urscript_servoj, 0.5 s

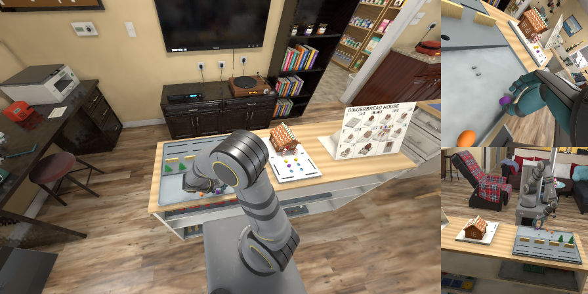R joints -35 24 8 130 -45 55 154, 322 106 878, 0 0 -100, 25 -97 0, 27, tips 13 21 104, 20 61 105, 6 60 105. Torso joints 586. Base. Camera 16 146 1554, 64 -11 -76, -17 -98 0
servoj([-0.6101, 0.4236, 0.1341, 2.2757, -0.7820, 0.9582, 2.6848])
rq_move(169)
set_thumb([0.013, 0.021, 0.104])
set_index([0.020, 0.061, 0.105])
set_middle([0.006, 0.060, 0.105])
set_torso([0.586])
set_base([0.000, 0.000, 0.0000])

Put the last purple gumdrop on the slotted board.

servoj([-0.6212, 0.4787, 0.1226, 2.2682, -0.8100, 0.9234, 2.7279])
rq_move(212)
set_thumb([0.013, 0.026, 0.104])
set_index([0.020, 0.053, 0.105])
set_middle([0.006, 0.051, 0.105])
set_base([0.000, 0.000, -0.0001])
